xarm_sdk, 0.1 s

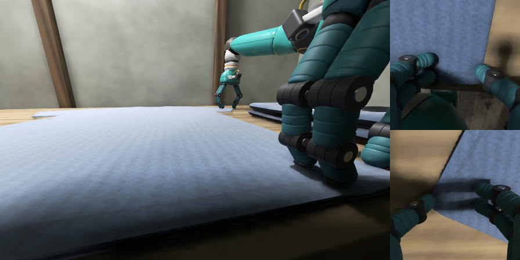R 658 -433 838, 1 3 -100, 22 97 3, 44, tips 0 -31 145, 12 30 146, -12 30 146. L 204 -193 838, 0 3 -100, -23 -97 -3, 45, tips 0 31 145, 12 -31 147, -12 -31 147. Base. Head -25 15. Camera 171 -39 881, 88 -41 -26, -42 -91 0
right.set_servo_cartesian([657.9, -433.5, 838.0, 178.1, 0.4, 167.1])
right.set_gripper_position(299)
right.move_thumb(0.0, -31.3, 145.4)
right.move_index(11.5, 30.2, 146.5)
right.move_middle(-11.5, 30.2, 146.5)
left.set_servo_cartesian([203.9, -192.6, 837.8, -178.6, 0.1, -13.3])
left.set_gripper_position(302)
left.move_thumb(0.0, 31.1, 145.4)
left.move_index(11.5, -30.8, 146.5)
left.move_middle(-11.5, -30.8, 146.5)
base.move(0.0, 0.0, 0.0)
head.move(-25.0, 14.9)

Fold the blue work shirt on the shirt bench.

right.set_servo_cartesian([657.9, -433.4, 835.0, 177.9, 0.3, 167.1])
right.set_gripper_position(308)
right.move_thumb(0.0, -31.8, 145.0)
right.move_index(11.5, 30.1, 147.0)
right.move_middle(-11.5, 30.1, 147.0)
left.set_servo_cartesian([204.3, -191.8, 834.9, -178.0, 0.0, -13.3])
left.set_gripper_position(309)
left.move_thumb(0.0, 31.8, 145.7)
left.move_index(11.5, -30.7, 146.6)
left.move_middle(-11.5, -30.7, 146.6)
base.move(-0.1, 0.0, 0.0)
